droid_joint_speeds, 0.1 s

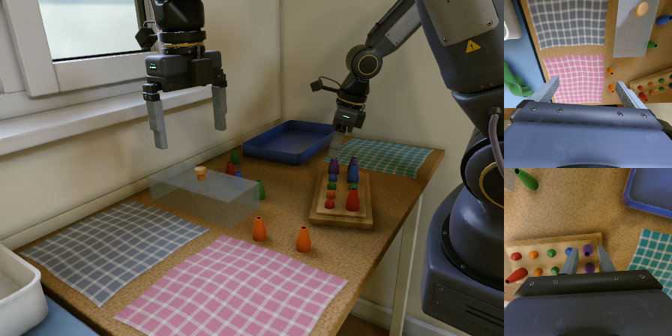R joints -14 35 1 111 -36 28 15, 473 -95 86, 23 12 -97, 47 -88 0, 36. L joints 5 22 -1 83 -20 74 -1, 486 323 236, 0 0 -100, 0 -100 0, 110. Torso joints 505. Base. Camera 24 669 397, 64 -67 -37, -73 -68 -4

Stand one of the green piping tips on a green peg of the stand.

[0.00, 0.10, 0.03, -0.43, 0.08, 0.16, -0.03, 0.62, 0.00, 0.00, 0.00, -0.01, 0.00, 0.00, 0.00, 0.00, -0.001, 0.000, 0.000, 0.00]
